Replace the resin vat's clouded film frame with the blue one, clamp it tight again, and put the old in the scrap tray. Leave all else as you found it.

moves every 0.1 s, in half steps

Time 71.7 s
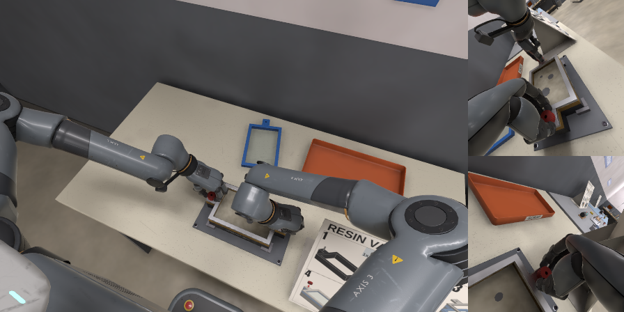C556 R529688313500600500600500505018t516529623i525563624m506563624r487541558e561587273 L475687336500600501401500515018t517471623i525436624m506437624r487459558e375595336

R500498500502440499500 L501500497499438498500e447584471
R500498500500436500500i499490497r500501499 L500500500502434499500m500509497r500499499
R500500500500426500500 L501500502502424499500
R500500500500406500500 L503500501502404499500
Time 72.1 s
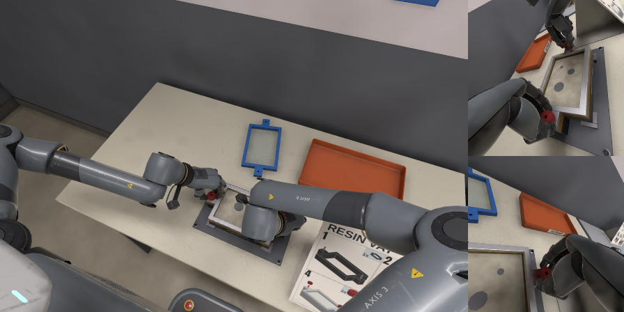C556 R529688313500600500583500556018t516529623i525563624m506563624r487542557e565582266 L476687336500600500408500461018t517471623i525436624m506437624r487458557e366611330

R499500498500400500500 L503500501502398499500e516586484
R499500498500414500500 L503500501502410499500
R499498498500440500500 L502498503503438501500
R500496500501472502500 L501496502501470502500
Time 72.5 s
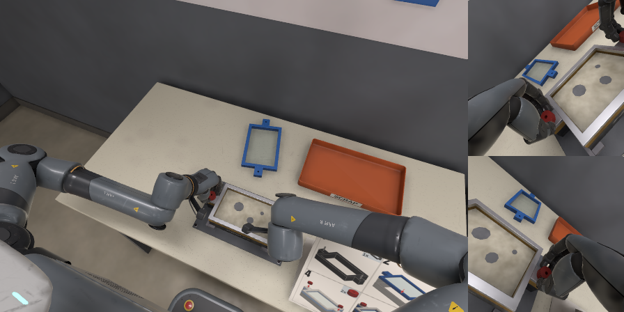C556 R528687312500600500540500592018t516529623i525563624m506563624r487542557e569575255 L476687336500600501443501418018t517471623i525437624m506437624r487458557e371627328

R499492503 L501494502
R501490502t503519494i499491497m500490496r500501499 L501490502
R500490500t503514496i499493498m500492497 L500490500
hold
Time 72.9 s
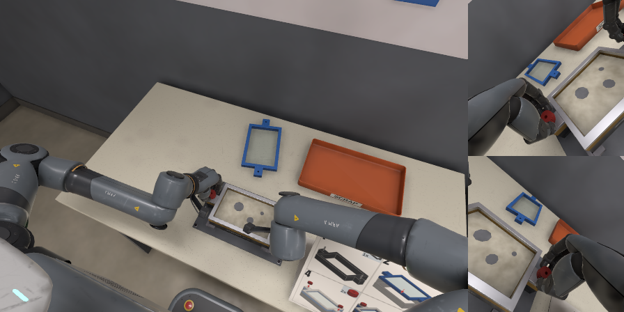C556 R528685313500600500540500592018t517529623i525563624m506563624r486543556e570574252 L476685337500600501444501417018t517471623i525437624m506437624r487458557e372627328

Rt502515496
hold
hold
R503494526e491492517 L486494503500494500500
R508490555 L471490505500488500500
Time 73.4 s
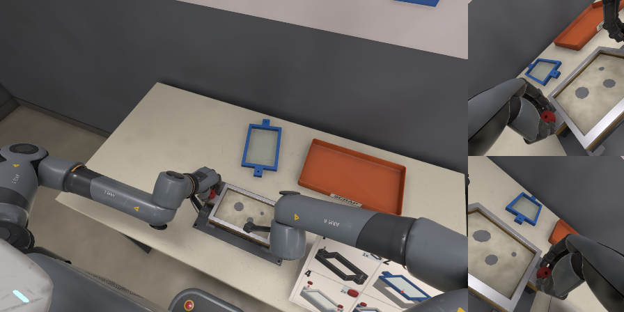C556 R529685314500600500540500592018t517528623i525563624m506563624r486543556e569573254 L475684337500600501446501416018t517471623i525437624m506437624r487458557e371626328

R513494584 L455496510500480500500
R517504603500502500500 L445508513500476500500
R518518614t501516495 L441520513500474500500e464490481
R517530612500502500500t501518494i499491497m500491496 L442532512500474500500
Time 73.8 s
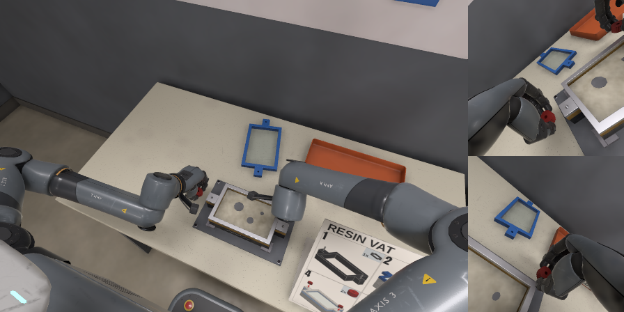C556 R532686336500600500541500591018t517529623i525563624m506563624r486543556e564575265 L464686339500600501460501408018t517471623i525437624m506437624r487458557e363624324

R516550592t501521493i499490497m500490496 L453552510500478500500
R512566569t502521493i499489497m500489496 L463568507501484502500
R507566537 L479568503501492502500t501480493r500499499
R502554512m500489495e486540524 L494554501
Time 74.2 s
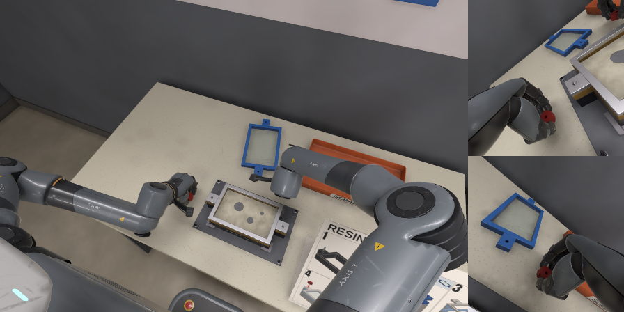C556 R534699351500600499541501591018t517529623i525563625m506563625r486543556e557586277 L456699341499600501472501404018t517471623i525437624m506437624r487458557e360628320

R503538501e492528514 L500538500
R501526497t502518495i499491497m500490496e497520506 L499524498
R501512497t501514496i500493497m500492497e498508504 L497512499
Re498502504
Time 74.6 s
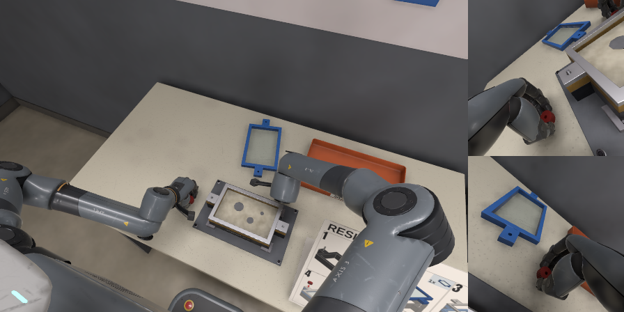C556 R534705351500600500541500591018t517529623i525563624m506563624r486543556e556590279 L456704341499600502472501404018t516471623i525437624m506436624r486457556e361631319

R500502500
hold
Rt501511497i500495499m500494498 Lt502485496i499508498m500508497
Rt500504499i500498499m500498499 L500504500498498501500t501495499i500503499m500503499
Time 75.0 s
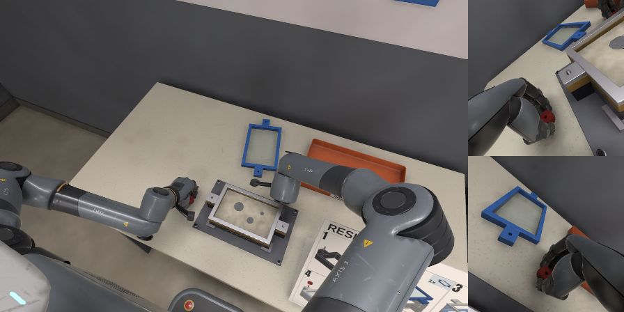C556 R534705351500600500541500591018t516529623i525563624m506563625r486543556e556590279 L456704341499600502472501404018t516471623i525437624m506436624r486457556e361631319

R503502501t500499500i500501500m500501500 Lt500501500i500499500m500499500
Rt500499500i500501500m500501500 L499502498t500501500i500498500
Rt500498500i500502500m500502500 L501502497500500500500t500501500i500498500m500498500
R500502500500502500500t500498500i500502500m500502500 L502502499500502500500t500502500i500498500m500498500
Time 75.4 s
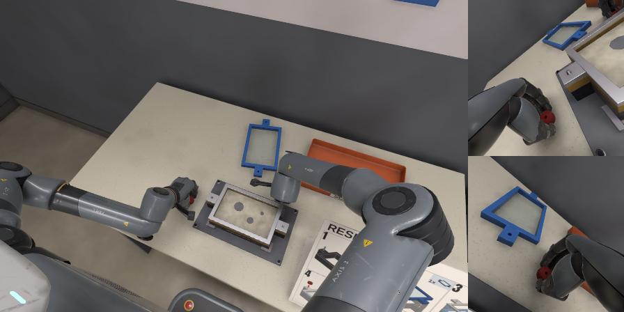C556 R534705351500600500541500591022t517527623i525565624m506565625r486543556e556590279 L456704341499600501473501404022t515473623i525435624m506434624r486457556e361631319

R499496498t500494500i501506500m500508500r500499502 L500498500t500506500i501494500m500493500r500501502
R499472498t500487500i501512500m500514499r500499505 L501472497t501513500i501486500m500486500r500501505
R500440496m500512500r500499505 L505440497i501487500m500488500r500501506e494476510
R497414474500498500500t500494500m500506500r500499505 L514416497500502500500t501506500i501493500m500494500r500501505e500464521
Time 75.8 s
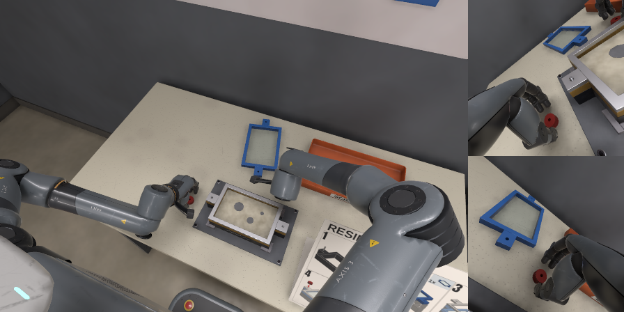C556 R534698351500600500542500591044t517517623i526576624m506577624r487542560e557585277 L456698341499600501472501404044t516483623i526423624m506422625r487458560e360628320

R496408447r500499505 L526408492500504500500i500499500r500501505
R490424418r500499505 L541422491500508500500t500500501m500501500r500501504
R485446396 L553446488500512500500t500500501r500501503
R482470384 L558470488501512502500
